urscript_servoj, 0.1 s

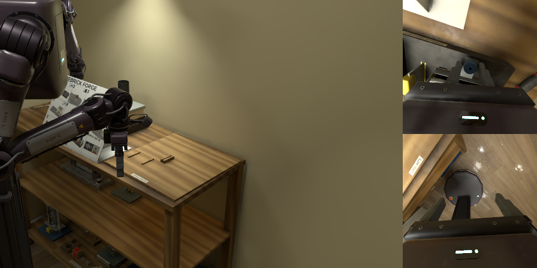R joints -22 8 -24 133 -5 -109 30, 288 -106 188, 0 0 -100, 0 -100 0, 110. L joints -13 91 -72 55 -6 36 -41, 95 754 74, 1 -1 -100, -79 61 -1, 36. Torso joints 930. Base. Camera 284 -1176 776, 22 89 -41, 98 -21 6
servoj([-0.3861, 0.1422, -0.4162, 2.3136, -0.0938, -1.9065, 0.5259]) # right
rq_move(0) # right
servoj([-0.2194, 1.5814, -1.2578, 0.9539, -0.1012, 0.6305, -0.7143]) # left
rq_move(172) # left
set_torso([0.930])
set_base([0.000, 0.000, 0.0000])

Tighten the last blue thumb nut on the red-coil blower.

servoj([-0.2180, 1.5814, -1.2538, 0.9514, -0.1149, 0.6331, -0.2513]) # left
rq_move(255) # left
set_base([0.000, 0.000, -0.0002])
